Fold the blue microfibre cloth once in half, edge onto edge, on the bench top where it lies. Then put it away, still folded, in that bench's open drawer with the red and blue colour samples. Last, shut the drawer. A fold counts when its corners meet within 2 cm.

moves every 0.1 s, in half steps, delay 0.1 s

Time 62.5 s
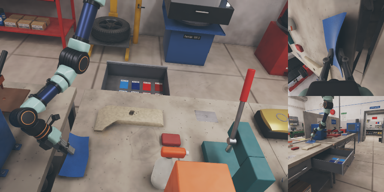C541 R442697377557582499418557501005e439630446

hold
hold
hold
R510486499501500514500
R519468500501500533500
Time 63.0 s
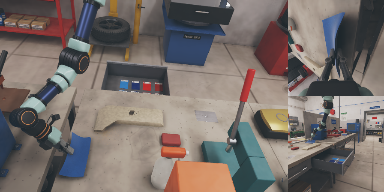C541 R442696377556583499417556501005e441631447

R532452501501498545500
R538442499500496551500
R540434499495486560500
R535434500491470562500
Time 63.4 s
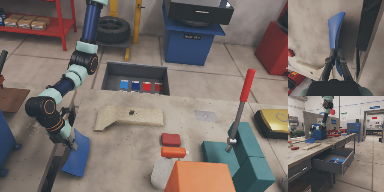C541 R449685377524597499403524498005e453637453

R528438500486454543500
R518448501487444518500
R508464502491446507500
R507478500495452504500
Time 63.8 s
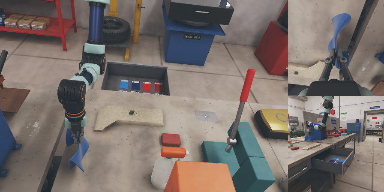C541 R454672377500600491407496463005e457638456

R505488499498466503500
R503494499501480503500
hold
hold
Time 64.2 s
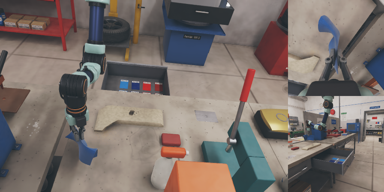C541 R455670377500599490417494444005e458638455

hold
hold
hold
hold
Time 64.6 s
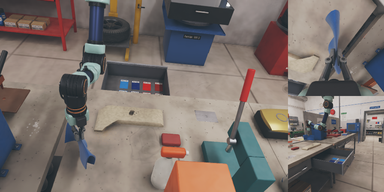C541 R455670377500599490417494444005e458638455

hold
R500500500500498500500
hold
hold
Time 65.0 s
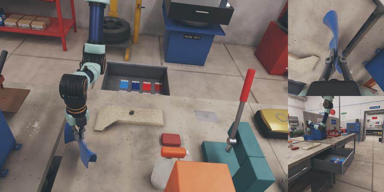C541 R455670377500599490418494444005e458638455

hold
hold
hold
hold
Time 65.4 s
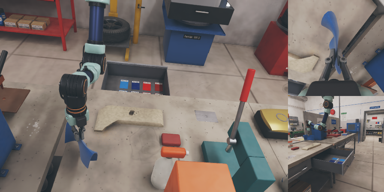C541 R455670377500599490418494444005e458638455

hold
hold
hold
hold
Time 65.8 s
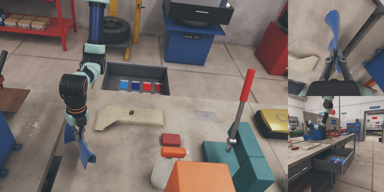C541 R455670377500599490418494444005e458638455

hold
hold
B499501501
B495505507
